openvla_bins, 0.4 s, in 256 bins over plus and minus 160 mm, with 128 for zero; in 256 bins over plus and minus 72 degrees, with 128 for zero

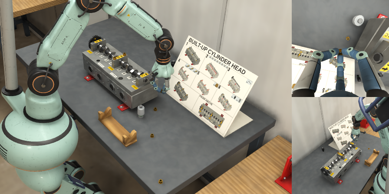R 73 -34 1689, 1 78 63, -41 -57 71, 9, tips 0 -13 146, 11 6 146, -10 6 147. Base. Camera 1988, 1 -78 -62

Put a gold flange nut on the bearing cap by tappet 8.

86 91 120 128 76 86 0 128 128 128 128 128 128 128 128 128 128 128 128
